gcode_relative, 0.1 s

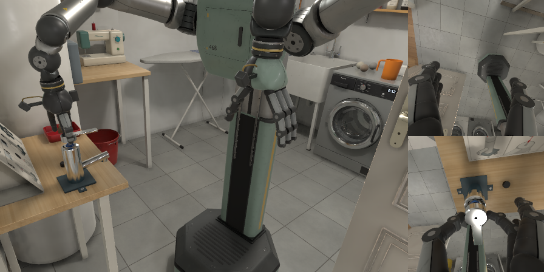R 621 -208 174, -9 1 -100, -18 -98 1, 36, tips 0 -28 144, 23 78 145, 0 26 146, -23 80 145. L 422 332 332, 0 0 -100, 0 -100 0, 126, tips 0 76 145, 23 -74 147, 0 -74 147, -23 -74 147. Base. Camera 913 622 573, -67 -60 -44, -68 73 5

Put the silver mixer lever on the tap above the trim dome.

T1 G91 G1 X0.1 Y0.2 Z-2.5 A0.0 B0.0 C0.0 S21.3
